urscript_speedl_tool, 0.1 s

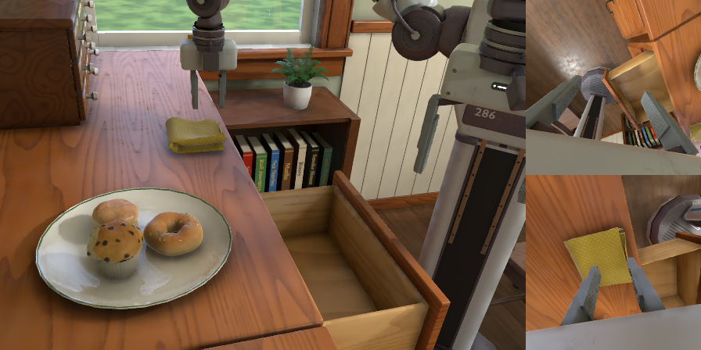R -93 394 942, 0 100 0, 98 0 22, 44. L 258 260 466, 0 100 0, -88 0 48, 104. Camera 1369, 3 51 86, 100 -6 0

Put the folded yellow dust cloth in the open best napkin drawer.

speedl(in_tool([-0.005, -0.052, -0.010, 0.00, 0.00, 0.00]), a=5) # right
rq_move(146) # right
speedl(in_tool([0.007, 0.010, 0.002, 0.00, 0.00, 0.00]), a=5) # left
rq_move(0) # left
